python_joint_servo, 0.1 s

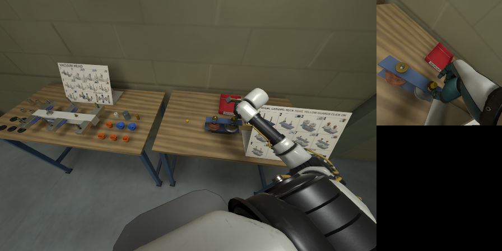R joints 1 52 110 28 -76 45, 446 -481 162, 0 0 -100, 88 -48 0, 22, tips 15 21 124, 15 73 125, 6 43 74, -10 40 66, -21 39 59. Torso joints 443. Base. Head -22 50. Camera 62 -35 692, 60 -24 -77, -37 -93 0
arm.servo_j([0.010, 0.915, 1.915, 0.492, -1.320, 0.782])
arm.gripper.move(0.022)
arm.move_thumb(0.015, 0.021, 0.124)
arm.move_index(0.015, 0.073, 0.125)
arm.move_middle(0.006, 0.043, 0.074)
arm.move_ring(-0.010, 0.040, 0.066)
arm.move_little(-0.021, 0.039, 0.059)
torso.move(0.443)
base.move(0.000, 0.000, 0.000)
head.move(-0.384, 0.872)

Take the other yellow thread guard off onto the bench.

arm.servo_j([0.008, 0.909, 1.911, 0.486, -1.315, 0.780])
arm.gripper.move(0.021)
arm.move_thumb(0.015, 0.022, 0.124)
arm.move_index(0.015, 0.072, 0.125)
arm.move_little(-0.021, 0.038, 0.059)
